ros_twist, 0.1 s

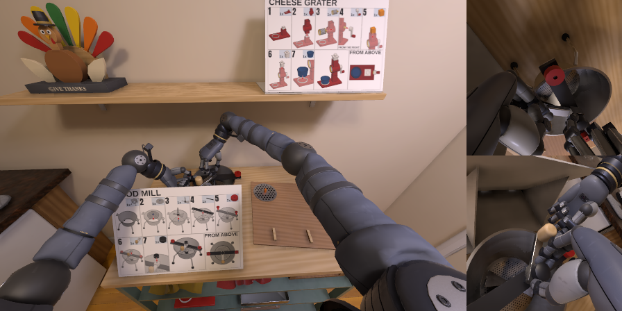R 635 -145 196, 0 0 -100, -26 97 0, 20, tips 15 29 124, 24 64 126, 6 65 125, -10 40 61, -21 39 56. L 619 -67 199, -5 -97 -22, -11 -22 97, 0, tips 21 -44 81, 17 -48 125, 6 -43 75, -10 -40 66, -22 -39 60. Base. Camera 132 -32 642, 75 -31 -58, -39 -92 0

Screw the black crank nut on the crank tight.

right_twist: {linear: {x: 0.000, y: 0.000, z: 0.000}, angular: {x: -0.03, y: 0.01, z: -1.77}}
right_gripper: {position: 0.005}
right_thumb: {thumb_x: 0.002, thumb_y: 0.019, thumb_z: -0.006}
right_index: {index_x: -0.004, index_y: -0.015, index_z: -0.011}
right_middle: {middle_x: -0.001, middle_y: -0.009, middle_z: -0.001}
right_ring: {ring_x: 0.001, ring_y: 0.004, ring_z: -0.012}
right_little: {little_x: 0.000, little_y: 0.000, little_z: 0.000}
left_twist: {linear: {x: 0.000, y: 0.000, z: 0.000}, angular: {x: 0.00, y: 0.00, z: 0.00}}
left_gripper: {position: 0.000}
left_thumb: {thumb_x: 0.000, thumb_y: 0.000, thumb_z: 0.000}
left_index: {index_x: 0.000, index_y: 0.000, index_z: 0.000}
left_middle: {middle_x: 0.000, middle_y: 0.000, middle_z: 0.000}
left_ring: {ring_x: 0.000, ring_y: 0.000, ring_z: 0.000}
left_little: {little_x: 0.000, little_y: 0.000, little_z: 0.000}
cmd_vel: {linear: {x: 0.000, y: 0.000}, angular: {z: 0.00}}
